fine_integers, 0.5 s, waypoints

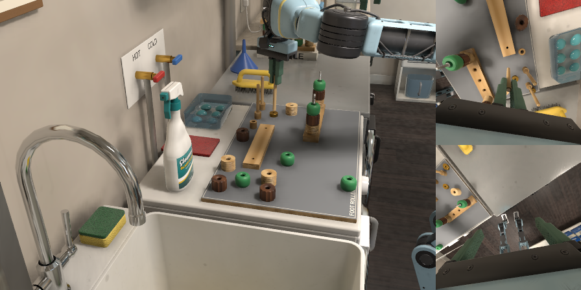R 428 -56 1173, 0 0 -100, 0 -100 0, 110. L 558 304 1010, 1 0 -100, 99 -14 1, 9. Base. Camera -92 1441 1509, 53 -69 -48, -80 -59 -3
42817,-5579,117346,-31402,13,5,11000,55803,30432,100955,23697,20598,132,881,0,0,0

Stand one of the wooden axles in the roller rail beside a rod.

42822,-5588,117324,-31405,13,-1,11000,49427,21734,99579,24140,20073,23,495,-20,12,0
